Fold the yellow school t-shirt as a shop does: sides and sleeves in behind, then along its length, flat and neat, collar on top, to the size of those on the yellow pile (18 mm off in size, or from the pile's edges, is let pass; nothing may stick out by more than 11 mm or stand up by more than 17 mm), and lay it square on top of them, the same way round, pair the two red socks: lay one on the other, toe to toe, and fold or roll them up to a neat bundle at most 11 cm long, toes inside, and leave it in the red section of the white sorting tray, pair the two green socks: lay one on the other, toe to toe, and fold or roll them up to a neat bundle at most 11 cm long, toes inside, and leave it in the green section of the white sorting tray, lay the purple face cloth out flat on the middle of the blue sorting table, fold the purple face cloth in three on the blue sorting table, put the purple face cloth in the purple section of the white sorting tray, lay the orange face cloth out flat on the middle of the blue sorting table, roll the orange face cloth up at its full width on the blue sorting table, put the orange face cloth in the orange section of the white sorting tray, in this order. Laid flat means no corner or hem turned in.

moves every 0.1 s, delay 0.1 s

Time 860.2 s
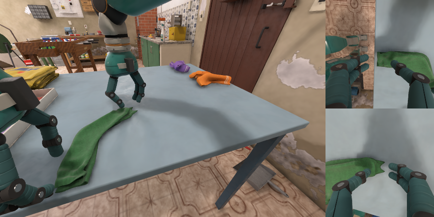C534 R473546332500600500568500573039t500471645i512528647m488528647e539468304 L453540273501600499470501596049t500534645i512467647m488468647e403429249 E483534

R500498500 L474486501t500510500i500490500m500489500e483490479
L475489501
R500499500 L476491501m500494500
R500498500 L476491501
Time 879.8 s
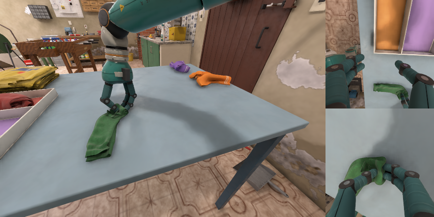C534 R465553330488598487563518576010t500487643i512513645m488514645e534477301 L413528277500600500471500596069t500544645i512457647m488457647e381431222 E483534

Rt500503500
R499502498t500503500i500497500m500497500
R499502498t500503499i500496499m500497499
R499502499t500503499i500496499m500496499
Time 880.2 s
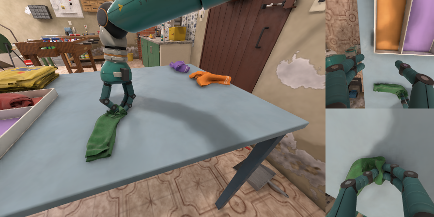C534 R464553329488598487563518576005t500490643i512512645m488512645e534477301 L413528277500600500471501596069t500544645i512457647m488457647e381431222 E483534

R499502499i500496499
hold
hold
Rt500503500
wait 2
Rt500503499i500496499m500496499
hold
R500502500
Rt500503499
R500499499501498500500
R499496498504494499500
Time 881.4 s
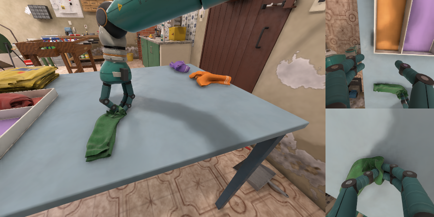C534 R464553329489598487562517577003t500490643i512511646m488511645e534477301 L413528277500600500471501596069t500544645i512457647m488457647e381431222 E483534

R498494496506491498500i500496499
R498492495507490497500t500504499
R498491494507490497500
R497491492507490497500i500496498m500496499
